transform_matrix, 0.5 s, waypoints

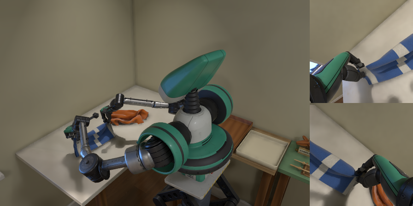R 665 -77 98, 5 0 -100, 100 1 5, 3, tips 16 32 125, 25 48 125, 5 51 125, -10 43 56, -22 42 50. L 664 156 104, 5 0 -100, -100 6 -5, 3, tips 15 -37 126, 23 -55 126, 7 -55 126, -10 -43 56, -22 -41 51. Base. Camera -424 848 1072, 52 -68 -51, -79 -61 0
right matrix: -0.006 0.999 0.053 0.665 1.000 0.006 -0.003 -0.077 -0.003 0.053 -0.999 0.098; gripper: 0.003; thumb: 0.016 0.032 0.125; index: 0.025 0.048 0.125; middle: 0.005 0.051 0.125; ring: -0.010 0.043 0.056; little: -0.022 0.042 0.050
left matrix: -0.058 -0.997 0.052 0.664 -0.998 0.058 -0.001 0.156 -0.002 -0.052 -0.999 0.104; gripper: 0.003; thumb: 0.015 -0.037 0.126; index: 0.023 -0.055 0.126; middle: 0.007 -0.055 0.126; ring: -0.010 -0.043 0.056; little: -0.022 -0.041 0.051
base: 0.000 0.000 0.000

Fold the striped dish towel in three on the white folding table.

right matrix: -0.005 0.999 0.045 0.640 1.000 0.006 -0.008 -0.077 -0.008 0.045 -0.999 0.147; gripper: 0.000; thumb: 0.017 0.053 0.118; index: 0.021 0.040 0.122; middle: 0.005 0.043 0.121; ring: -0.011 0.043 0.056; little: -0.021 0.042 0.050
left matrix: -0.064 -0.997 0.042 0.639 -0.998 0.064 -0.008 0.154 0.005 -0.043 -0.999 0.153; gripper: 0.000; thumb: 0.017 -0.060 0.117; index: 0.021 -0.043 0.122; middle: 0.006 -0.046 0.121; ring: -0.010 -0.044 0.055; little: -0.021 -0.041 0.051
